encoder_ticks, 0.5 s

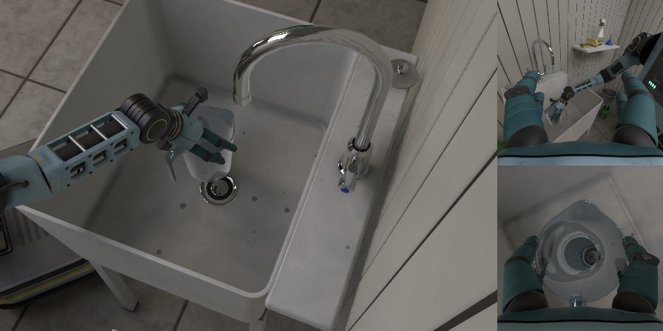R joints 10 35 -34 80 -146 40 -86, 513 -255 180, 50 17 -85, 33 -94 1, 112, tips 20 -64 131, 19 67 130, -19 64 131, -19 -61 132. L joints 10 22 5 137 -75 80 -119, 341 62 683, 2 -100 -7, -100 -3 8, 112, tips 19 66 131, 19 -66 131, -19 -66 131, -19 66 131. Torso joints 773. Camera 376 -824 1183, 17 41 -89, 92 -40 -1
2159,2444,1663,2957,381,2504,1069,112,20,-64,131,19,67,130,-19,64,131,-19,-61,132,2164,2295,2102,3605,1194,2959,697,112,19,66,131,19,-66,131,-19,-66,131,-19,66,131,773

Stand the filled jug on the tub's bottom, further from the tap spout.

2191,2365,1593,2864,394,2445,970,100,19,-36,136,20,23,135,-18,24,136,-18,-13,133,2163,2295,2102,3606,1194,2959,697,112,19,66,131,19,-66,131,-19,-66,131,-19,66,131,774
